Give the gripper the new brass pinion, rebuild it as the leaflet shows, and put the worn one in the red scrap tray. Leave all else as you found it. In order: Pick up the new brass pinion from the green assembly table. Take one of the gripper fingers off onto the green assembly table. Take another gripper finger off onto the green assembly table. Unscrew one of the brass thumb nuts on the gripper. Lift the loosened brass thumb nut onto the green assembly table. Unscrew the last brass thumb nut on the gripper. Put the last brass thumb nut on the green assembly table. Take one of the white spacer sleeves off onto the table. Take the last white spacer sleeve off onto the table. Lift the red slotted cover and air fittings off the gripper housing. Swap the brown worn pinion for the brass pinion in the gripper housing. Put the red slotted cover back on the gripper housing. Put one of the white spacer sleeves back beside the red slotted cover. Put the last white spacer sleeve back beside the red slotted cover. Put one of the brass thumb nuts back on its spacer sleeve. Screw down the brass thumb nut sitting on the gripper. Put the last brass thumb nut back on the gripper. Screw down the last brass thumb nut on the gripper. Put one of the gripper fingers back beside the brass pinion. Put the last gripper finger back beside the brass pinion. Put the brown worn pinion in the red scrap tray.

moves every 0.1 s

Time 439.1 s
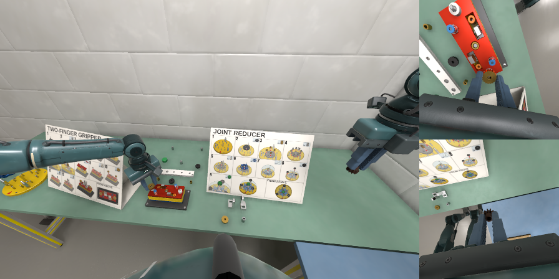C538 R598570311500600500600500491013e635534249 L441627335500600499423500436026e388546291 E505538

L502500500499562500500e501496502
L501500500500562500500
L501500499500560499500
L501500499500541499500
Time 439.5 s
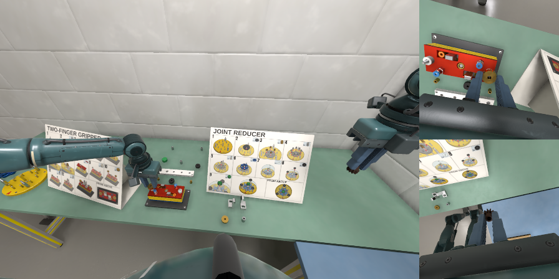C538 R598570311500600500600500491013e634534249 L442627335500600500402500519026e388545291 E505538

L500500499500517500500
hold
hold
L500500499499500500510
